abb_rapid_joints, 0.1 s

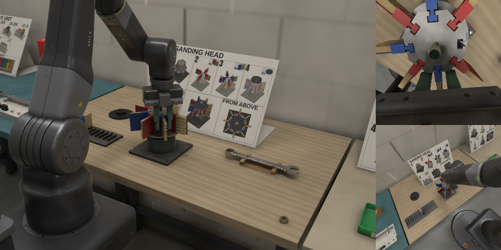R joints -8 32 103 0 45 146, 470 -10 114, 0 0 -100, 67 -74 0, 25. Torso joints 477. Base. Camera -416 -582 603, 79 44 -42, 49 -87 1
MoveAbsJ [-7.8,32.0,103.2,-0.2,44.7,145.6], vmax, fine, tool0;
g_MoveTo 25.0;
Set_torso [476.9];
Set_base [0.0,0.0,0.0];

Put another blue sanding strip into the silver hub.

MoveAbsJ [-7.8,32.0,103.3,-0.1,44.7,145.5], vmax, fine, tool0;
g_MoveTo 23.0;
Set_base [-0.1,0.1,0.0];
